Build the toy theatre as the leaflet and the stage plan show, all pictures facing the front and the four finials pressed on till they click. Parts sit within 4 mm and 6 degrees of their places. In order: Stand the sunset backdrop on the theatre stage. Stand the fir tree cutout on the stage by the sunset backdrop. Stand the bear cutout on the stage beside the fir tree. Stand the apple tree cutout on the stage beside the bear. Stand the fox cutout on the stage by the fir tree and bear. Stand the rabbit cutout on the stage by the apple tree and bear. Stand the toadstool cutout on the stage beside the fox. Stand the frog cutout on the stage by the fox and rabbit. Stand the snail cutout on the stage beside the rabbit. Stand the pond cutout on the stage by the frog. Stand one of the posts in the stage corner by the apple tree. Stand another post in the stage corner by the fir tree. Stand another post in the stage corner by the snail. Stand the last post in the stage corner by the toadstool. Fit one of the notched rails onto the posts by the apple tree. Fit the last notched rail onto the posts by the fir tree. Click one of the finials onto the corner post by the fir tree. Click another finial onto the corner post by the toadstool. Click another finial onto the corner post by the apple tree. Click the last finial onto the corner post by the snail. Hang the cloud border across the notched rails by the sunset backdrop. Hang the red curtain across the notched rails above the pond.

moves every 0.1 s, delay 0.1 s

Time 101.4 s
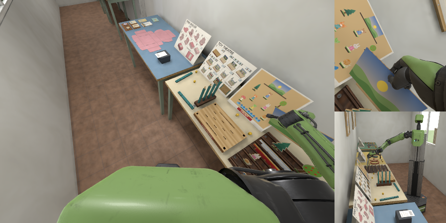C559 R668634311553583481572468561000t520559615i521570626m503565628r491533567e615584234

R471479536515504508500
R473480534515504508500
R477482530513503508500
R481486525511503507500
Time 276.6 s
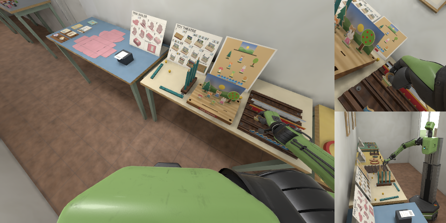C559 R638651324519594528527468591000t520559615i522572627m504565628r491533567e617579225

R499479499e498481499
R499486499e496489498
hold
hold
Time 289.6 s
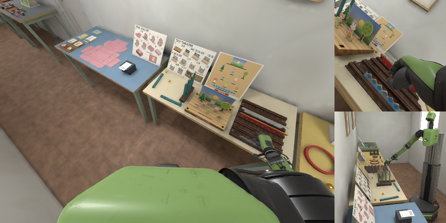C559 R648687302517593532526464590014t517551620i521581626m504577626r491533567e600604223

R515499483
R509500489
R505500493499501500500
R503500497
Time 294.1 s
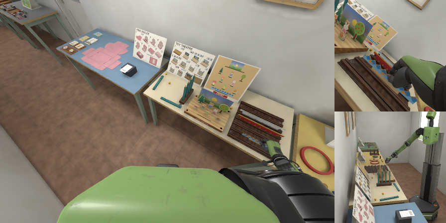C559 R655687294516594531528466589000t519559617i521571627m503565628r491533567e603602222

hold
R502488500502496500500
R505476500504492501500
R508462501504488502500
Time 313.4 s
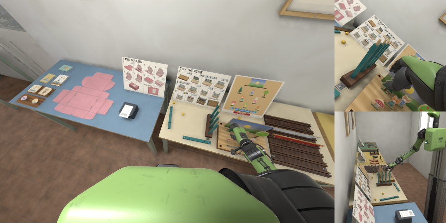C559 R602675312512595528506471596038t515543623i521593626m504598625r491533567e598603210

R470475511497506500500
R470473509497506501500
R471472508498506502500
R475474505498505502500
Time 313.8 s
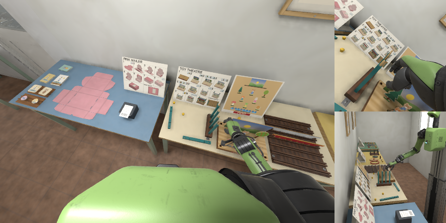C559 R590665316514596523515475596038t515543623i521593626m504598625r491533567e593608212

R479478503498505502500
R485485501
R490490500499502501500
R495494499
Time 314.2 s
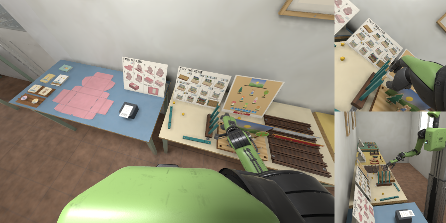C559 R581656318513597520522478595038t515543623i521593626m504598625r491533567e588613214

R497496500
R498498500
R498498500
hold
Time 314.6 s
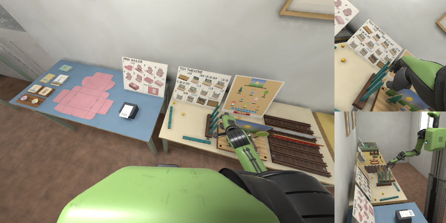C559 R579654318512597519523479595038t515543623i521593626m504598625r491533567e587614214

hold
hold
R500502500
R500509500e500508500
R500518500e500517500
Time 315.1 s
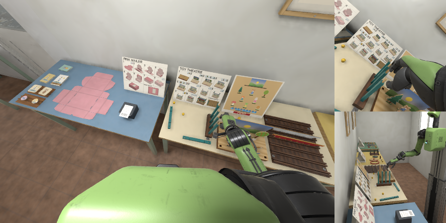C559 R579654318512597519523479595038t515543623i521593626m504598625r491533567e587614214

R500524500e499523500
R500526500e498524500
R499525500e498524500
R499521500e501522500
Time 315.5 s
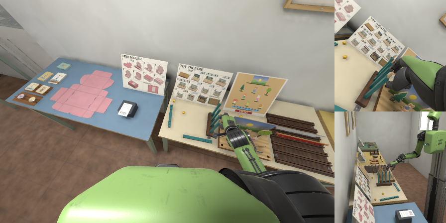C559 R579655318512597519523479595038t515543623i521593626m504598625r491533567e586614214

R499512500e503516501
hold
hold
hold
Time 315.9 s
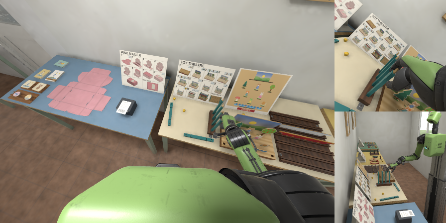C559 R579654318512597519523479595038t515543623i521593626m504598625r491533567e587614214

hold
R500500500
Rt504518491i500488500
Ri500486500
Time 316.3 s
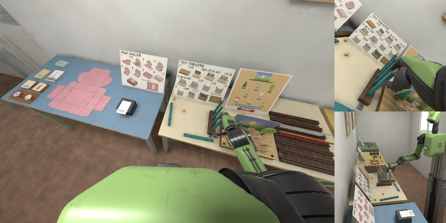C559 R579654318512597519523479595038t516543623i521593626m504598625r491533567e587614214

Ri500486500
Ri500489500
Rt502507495i500488499
Rt502509494
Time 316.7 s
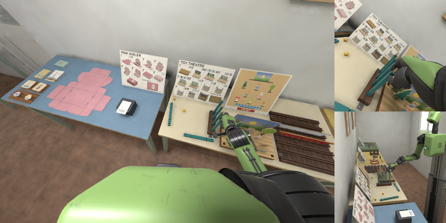C559 R579654318512597519523479595017t519557616i521581626m504598625r491533567e587614214

Rt503511493
Rt503513491
Rt503515490
Rt503516489i500489499
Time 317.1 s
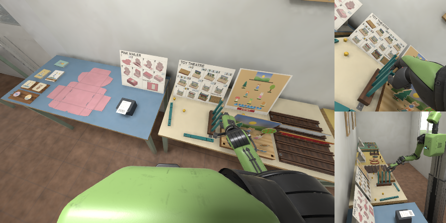C559 R579654318512597519523479595016t520559615i522581626m504598625r491533567e587614214

hold
hold
R500498500
R500492500e500491500
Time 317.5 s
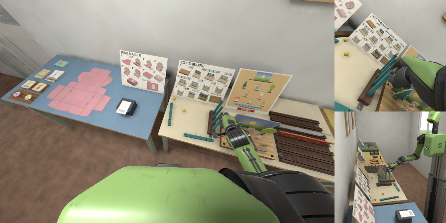C559 R579654318512597519523479595014t520561614i522583626m504598625r491533567e587614214

R499483500e499482500
R499476500e500476500
R499473499e502476500
R500472500e503476501
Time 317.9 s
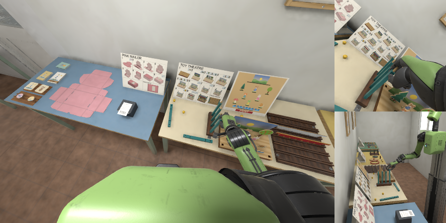C559 R579653318512597519523478595014t520562614i522583626m504598625r491533567e587615214

R500475500e501477500
R500482500e498479500
R500491500e497487499
hold
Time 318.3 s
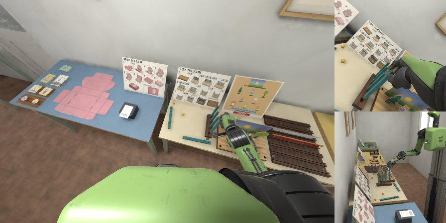C559 R579654318512597519523479595014t520562614i522583626m504598625r491533567e587614214

hold
hold
hold
hold
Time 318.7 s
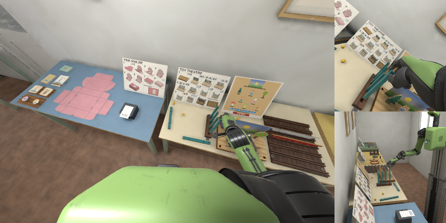C559 R579654318512597519523479595014t520562614i522583626m504598625r491533567e587614214

B500500508
B500500525
R499499501 B500500543
B500500552
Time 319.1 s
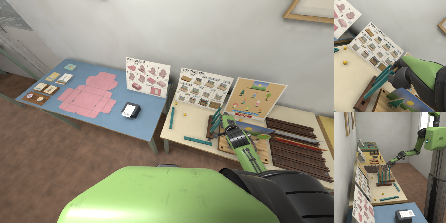C559 R579654318512597519523479595014t520562614i522583626m504598625r491533567e587614213

B500500549
B500500536
R500500499 B500500516
R501500498
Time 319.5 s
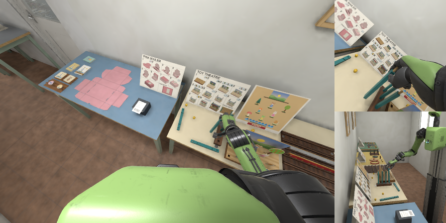C559 R579654318512597519523479595014t520562614i522583626m504598625r491533567e587614213

hold
hold
hold
hold
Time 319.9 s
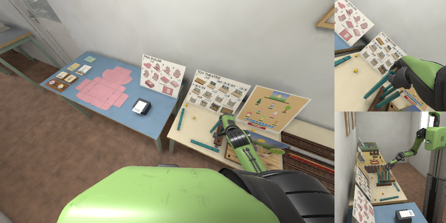C559 R579654318512597519523479595014t520562614i522583626m504598625r491533567e587614214

hold
hold
R503487501500500498500
R506472503501500495500
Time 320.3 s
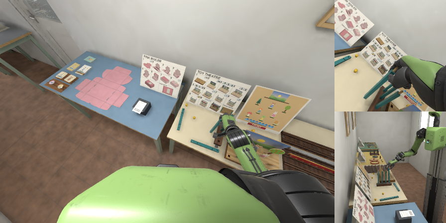C559 R579654318513597519523479595014t520562614i522583626m504598625r491533567e587614214

R508458505502500493500
R510450505502501491500
R513446504502502489500
R516448502502503488500
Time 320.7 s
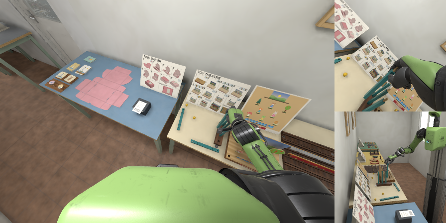C559 R583636319523595521522474594014t520562614i523583626m504598625r491533567e596607219

R523459500500507489500
R531472499499512491500
R538489502498515494500
R542503504498518498500
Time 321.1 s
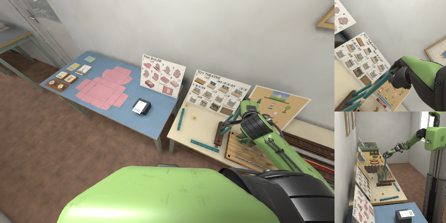C559 R594621319539591517529470591014t520562614i523583626m504598625r491533567e608596226

R544511505499519500500
R544512505500519501500
R544511503500519501500
R544511501500519501500
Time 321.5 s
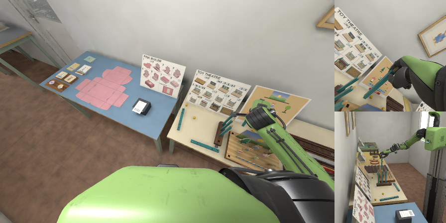C559 R612625321541591505552472581014t520562614i523583626m504598625r491533567e609595230

R544512499500519501500
R543512497501519501500
R542510495501519501500
R542509494501519500500
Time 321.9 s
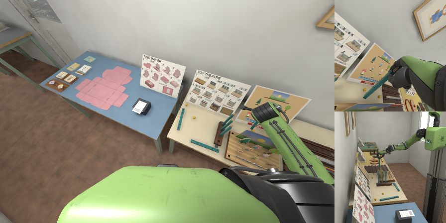C559 R630631320539592494573473563014t520562614i523583626m504598625r491533567e609596234

R541508492501519500500
R541508491502519500500
R539507490503519500500
R538507488503519500500
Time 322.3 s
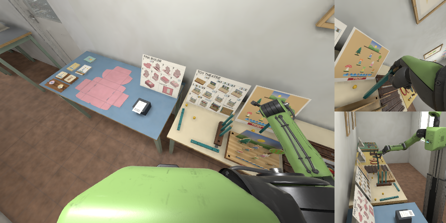C559 R646635317535593486588473540014t520562614i523583626m504598625r491533567e608596239

R538507486503519500500
R537506484503519500500
R535505483503518500500
R534504483504518500500
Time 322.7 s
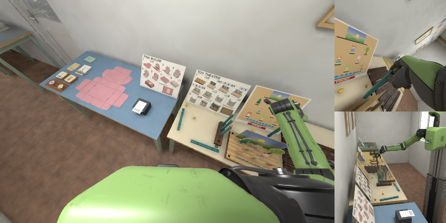C559 R662638311529594481595473513014t520562614i523583626m504598625r491533567e608596244

R533503482504518499500
R532502481505518499500
R531502479505518499500
R529501479505518499500
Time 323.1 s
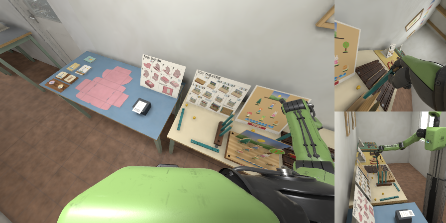C559 R675640304524595480595473486014t520562614i523583626m504598625r491533567e609594249

R526500480505516499500
R521500482505514499500
R515500486504511499500
R509499490502507500500
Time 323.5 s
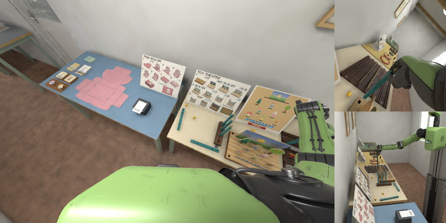C559 R685641296520596482590474464014t520562614i523583626m504598625r491533567e609591254

R505498493501504500500
R503499495500503499500
R502499497
R501500498500501500500
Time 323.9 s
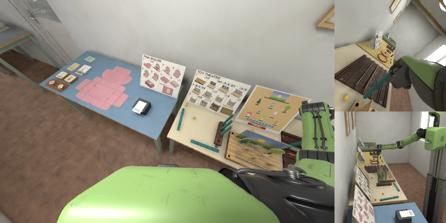C559 R688640293519596482587475458014t520562614i523583626m504598625r491533567e610589255

hold
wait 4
R499499501
hold
hold
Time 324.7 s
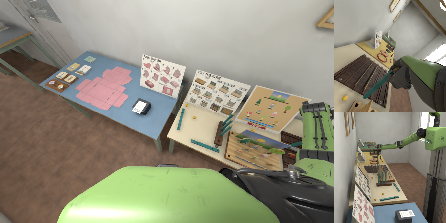C559 R688640293519597482587475457014t520562614i523583626m504598625r491533567e610589256

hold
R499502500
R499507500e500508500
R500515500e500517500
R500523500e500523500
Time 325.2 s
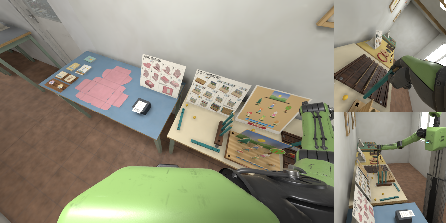C559 R687641293519597482587475457014t520562614i523583626m504598625r491533567e610588256

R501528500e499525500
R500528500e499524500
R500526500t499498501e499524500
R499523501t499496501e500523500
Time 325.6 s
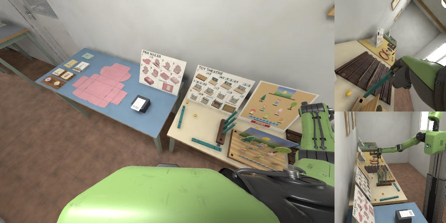C559 R687642293519597482587475457014t520563613i523584626m504598625r491533567e610588256

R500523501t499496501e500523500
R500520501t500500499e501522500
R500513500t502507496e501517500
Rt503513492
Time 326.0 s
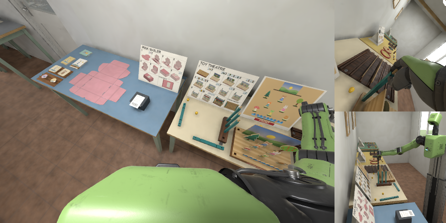C559 R687641293519597482587475457018t518555616i522578626m504598625r491533567e610588256

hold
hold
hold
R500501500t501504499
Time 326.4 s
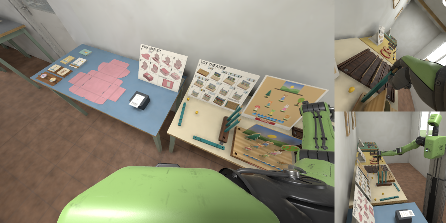C559 R688640293519596482587475457015t519559614i522580626m504598625r491533567e610589256

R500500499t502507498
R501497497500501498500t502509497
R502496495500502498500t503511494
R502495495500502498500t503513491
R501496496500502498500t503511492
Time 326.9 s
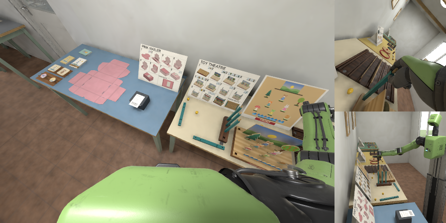C559 R688640292521596482586473456015t519560616i522581626m504598625r491533567e610589255

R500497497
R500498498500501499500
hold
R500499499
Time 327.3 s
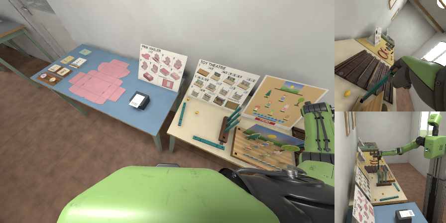C559 R689638291522596481584472455015t520561615i523582626m504598625r491533567e611589254

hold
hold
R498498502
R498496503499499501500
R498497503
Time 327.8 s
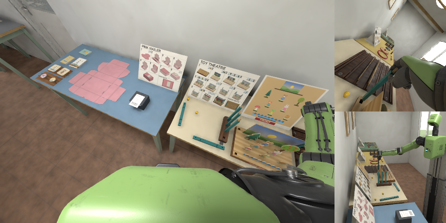C559 R688638291522596481584471454015t520561615i523582626m504598625r491533567e611589254

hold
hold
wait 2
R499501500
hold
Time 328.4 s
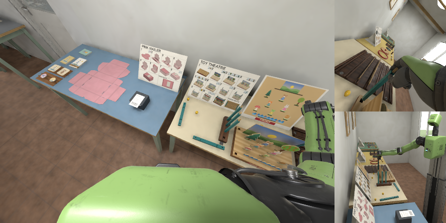C559 R688637292522596481585472455015t520561615i523582626m504598625r491533567e611588254

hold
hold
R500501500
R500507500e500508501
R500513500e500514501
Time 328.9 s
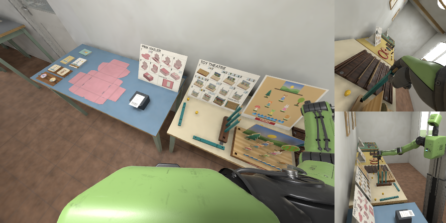C559 R688638292522596481585472455015t520561615i523582626m504598625r491533567e611589254

R500514501e500515501
R500507501
hold
hold
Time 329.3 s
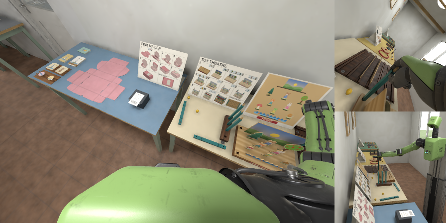C559 R688636292522596481585472455014t519563613i523584626m504598625r491533567e612588254

hold
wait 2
R500501499
R500499499e499496501
hold
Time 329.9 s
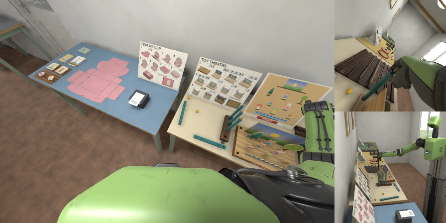C559 R688636292522596481585471455014t519563614i523584626m504598625r491533567e611588254

R500499500
hold
hold
hold
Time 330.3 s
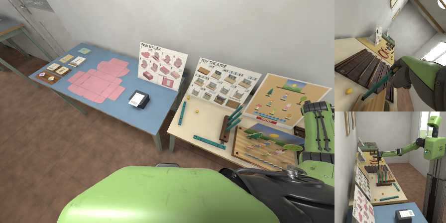C559 R688637292522596481585472455014t520562614i523584626m504598625r491533567e611589254

R500498501500501501500
R500497502500501502500
R500497503500501502500
R500498502500500502500
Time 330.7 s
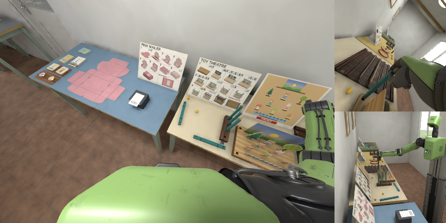C559 R688637292520596481585473455014t520562614i523584626m504598625r491533567e611588255

R500498501
hold
R499499500
hold
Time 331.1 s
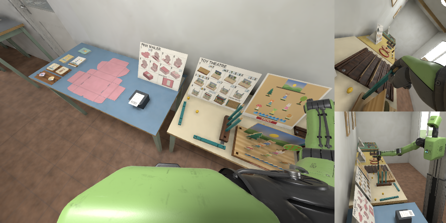C559 R688636293518596480585475455014t520562614i523584626m504598625r491533567e611588256

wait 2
R500501500
R500504500e500504501
R499506500500501500500e500507501
R499504500
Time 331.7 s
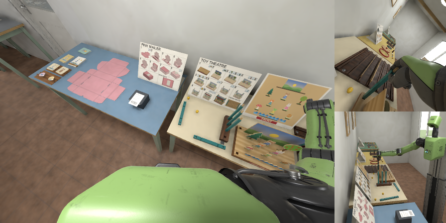C559 R688636293518596481585475455014t520562614i523584626m504598625r491533567e611588256

R500500500500500500500
hold
hold
hold
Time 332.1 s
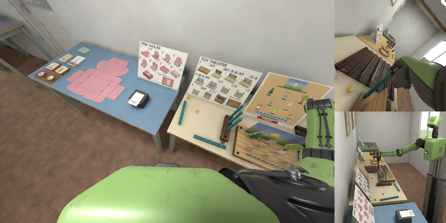C559 R688636293518596480585475454014t520562614i523584626m504598625r491533567e611587256

R500504500e500504500
R500510500e500509500
R499513500e500513500
R500509500e500510500
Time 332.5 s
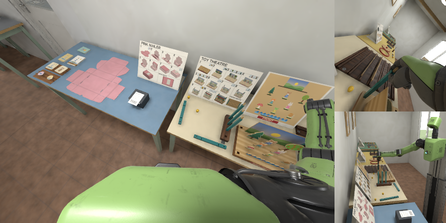C559 R688636293518596480585475454014t520562614i523584626m504598625r491533567e611588256

R500503500
hold
hold
hold
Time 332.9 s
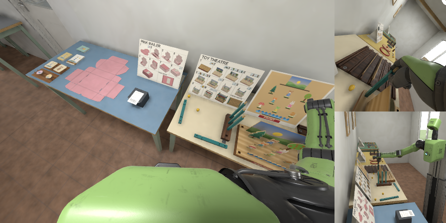C559 R688636293518596480585475454014t520562614i523584626m504598625r491533567e611587256

Rt497488507i500508500
Rt494469512i500512499
Rt494468512i500514499
Rt495474507i500510499
Rt500498500i499501500
